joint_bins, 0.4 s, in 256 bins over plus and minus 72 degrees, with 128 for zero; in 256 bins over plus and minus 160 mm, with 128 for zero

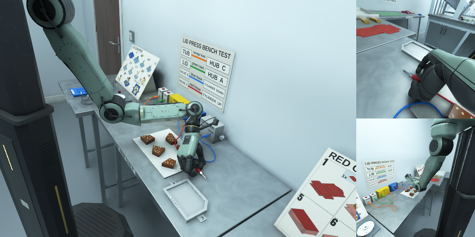R joints 58 20 77 -45 -101 130, 221 -547 1, -6 -45 -89, -99 12 0, 14, tips 22 33 128, 23 80 130, 8 53 89, -14 49 81. Torso joints 691. Base. Camera -461 -766 641, 79 38 -49, 48 -88 8

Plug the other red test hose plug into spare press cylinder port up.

128 129 127 128 127 128 20 128 132 128 128 125 127 128 128 128 128 128 128 128 128 128 128
